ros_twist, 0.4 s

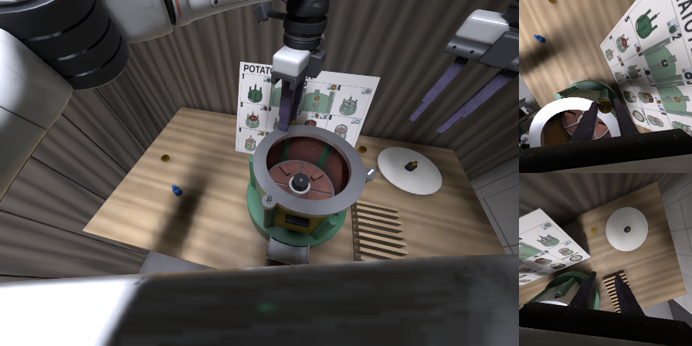R 427 -389 277, 0 0 -100, -73 -68 0, 44. L 493 -94 235, 0 1 -100, 84 -55 0, 38. Base. Head -3 56. Camera 141 -4 524, 56 -3 -83, -5 -100 0

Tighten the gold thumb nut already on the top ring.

right_twist: {linear: {x: 0.000, y: 0.000, z: 0.000}, angular: {x: 0.00, y: 0.00, z: 0.00}}
right_gripper: {position: 0.044}
left_twist: {linear: {x: 0.000, y: 0.002, z: 0.001}, angular: {x: -0.01, y: 0.01, z: 1.45}}
left_gripper: {position: 0.038}
cmd_vel: {linear: {x: 0.000, y: 0.000}, angular: {z: 0.000}}
head: {pan: 0.00, tilt: 0.00}
